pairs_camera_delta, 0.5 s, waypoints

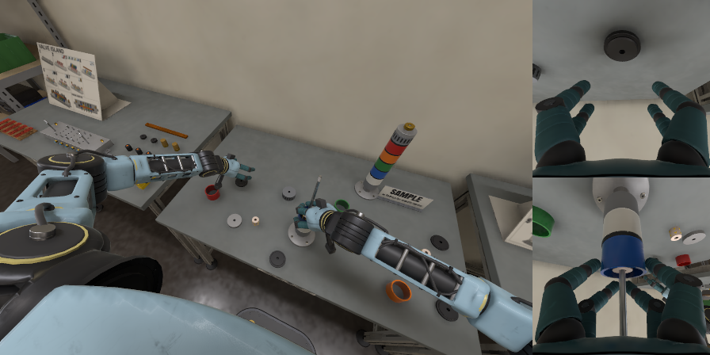R 128 104 626, -21 -4 98, -95 23 -20, 57, tips 18 -34 131, 19 39 131, -19 9 131, -19 -9 131. L -103 -37 831, 38 2 92, -83 -44 35, 80, tips 18 48 131, 19 -48 131, -19 -48 131, -19 47 131. Base. Camera 708, 0 -63 -78

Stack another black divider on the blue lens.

R: position x=+0 y=+0 z=+0 rotation rx=+0.1 ry=+0.0 rz=+0.0 grip=+25 thumb thumb_x=+1 thumb_y=-14 thumb_z=+0 index index_x=+0 index_y=+10 index_z=+0 middle middle_x=+0 middle_y=+39 middle_z=+0 ring ring_x=+0 ring_y=-39 ring_z=+0 | L: position x=+0 y=+0 z=+0 grip=-1 thumb thumb_x=+0 thumb_y=+1 thumb_z=+1 index index_x=+0 index_y=+0 index_z=+0 middle middle_x=+0 middle_y=+0 middle_z=+0 ring ring_x=+0 ring_y=+0 ring_z=+0 | base forward=+0 left=+0 turn_left=+0.0
